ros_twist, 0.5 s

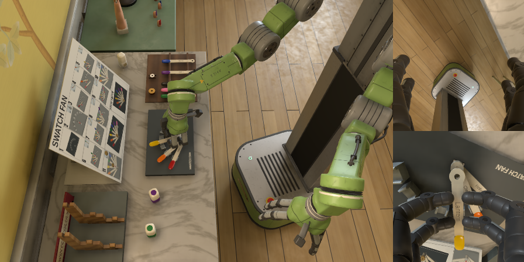R 576 -43 849, 16 1 -99, -9 100 0, 8, tips 18 -12 130, 18 12 131, -18 12 130, -18 -13 131. L 386 397 1014, 16 -2 -99, 61 -79 12, 126, tips 18 74 147, 18 -74 147, -18 -74 147, -18 74 147. Base. Camera 704 535 1898, -18 -48 -86, -95 32 2

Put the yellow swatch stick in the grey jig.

right_twist: {linear: {x: -0.001, y: -0.001, z: -0.023}, angular: {x: 0.00, y: 0.02, z: 0.00}}
right_gripper: {position: 0.000}
right_thumb: {thumb_x: 0.000, thumb_y: 0.000, thumb_z: 0.000}
right_index: {index_x: 0.000, index_y: 0.000, index_z: 0.000}
right_middle: {middle_x: 0.000, middle_y: 0.000, middle_z: 0.000}
right_ring: {ring_x: 0.000, ring_y: 0.000, ring_z: 0.000}
left_twist: {linear: {x: 0.000, y: 0.000, z: 0.000}, angular: {x: 0.00, y: 0.00, z: 0.00}}
left_gripper: {position: 0.126}
left_thumb: {thumb_x: 0.000, thumb_y: 0.000, thumb_z: 0.000}
left_index: {index_x: 0.000, index_y: 0.000, index_z: 0.000}
left_middle: {middle_x: 0.000, middle_y: 0.000, middle_z: 0.000}
left_ring: {ring_x: 0.000, ring_y: 0.000, ring_z: 0.000}
cmd_vel: {linear: {x: 0.000, y: 0.000}, angular: {z: 0.000}}
